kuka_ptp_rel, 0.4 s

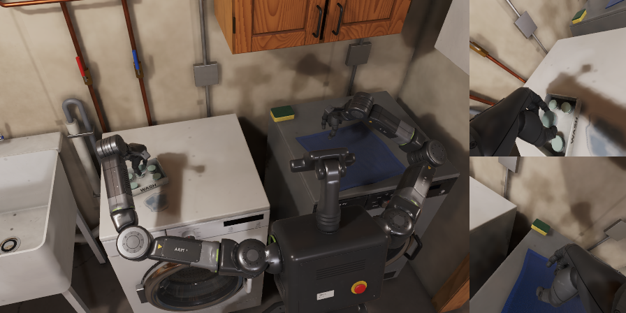R joints 116 50 -61 108 -102 96 -123, 549 -198 127, 0 14 -99, 100 0 0, 28, tips 15 17 124, 15 76 126, 6 44 74, -10 40 66, -21 39 60. L joints 128 74 -83 71 105 -84 -28, 549 509 94, 0 0 -100, -89 46 0, 16, tips 15 -26 124, 15 -69 125, 6 -45 63, -10 -43 56, -22 -42 51. Torso joints 105. Camera -442 386 1081, 69 -15 -70, -23 -97 -1

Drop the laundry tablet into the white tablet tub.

R: GRIP(28.0)
L: PTP_REL {A1 -0.12, A2 0.00, A3 0.13, A4 -0.75, A5 0.04, A6 -0.18, A7 -0.73}
L: GRIP(0.6)
